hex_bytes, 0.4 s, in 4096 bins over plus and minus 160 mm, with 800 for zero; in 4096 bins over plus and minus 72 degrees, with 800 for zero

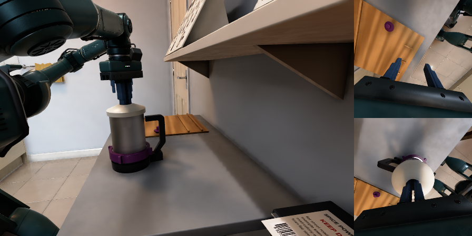R -151 100 572, 0 100 0, -59 0 -81, 7. L -236 84 864, -1 100 0, -91 -1 -41, 60. Base. Camera 286, -1 25 97, 100 4 0

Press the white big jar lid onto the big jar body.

7E98038418007F8800E8B800800800800800800752800800800
